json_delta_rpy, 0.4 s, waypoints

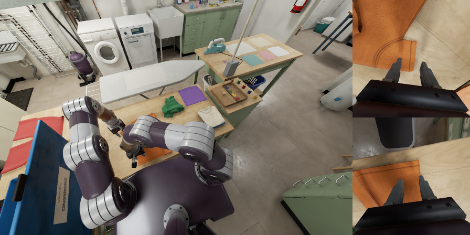R 292 148 850, 0 -1 -100, -12 99 -1, 41. L 504 253 845, 0 0 -100, -51 86 0, 49. Base. Camera 11 -19 1643, 53 -16 -83, -29 -96 0

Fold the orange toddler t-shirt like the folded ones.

{"right": {"position": {"x": -26.0, "y": 11.1, "z": -17.0}, "rotation": {"roll": 0.2, "pitch": 0.1, "yaw": 0.1}, "grip": 0.48}, "left": {"position": {"x": -0.3, "y": -0.8, "z": -11.4}, "rotation": {"roll": -0.1, "pitch": 0.1, "yaw": 4.6}, "grip": 0.49}}
